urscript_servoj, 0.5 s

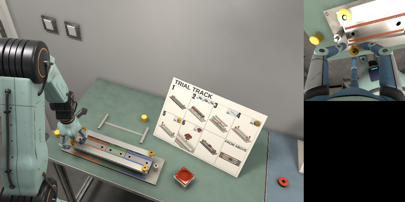R joints -19 19 134 -5 22 156, 323 113 72, 0 0 -100, -68 -73 0, 45, tips 0 -31 146, 26 14 146, -26 15 146. Torso joints 312. Base. Camera -194 -376 1011, 67 20 -71, 34 -94 6
servoj([-0.3320, 0.3315, 2.3368, -0.0817, 0.3920, 2.7258])
rq_move(175)
set_thumb([0.000, -0.031, 0.146])
set_index([0.026, 0.014, 0.146])
set_middle([-0.026, 0.015, 0.146])
set_torso([0.312])
set_base([0.000, 0.000, 0.0000])

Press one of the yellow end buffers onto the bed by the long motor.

servoj([-0.3719, 0.2794, 2.2970, -0.0742, 0.4833, 2.6442])
set_index([0.027, 0.015, 0.146])
set_base([0.000, 0.000, -0.0004])
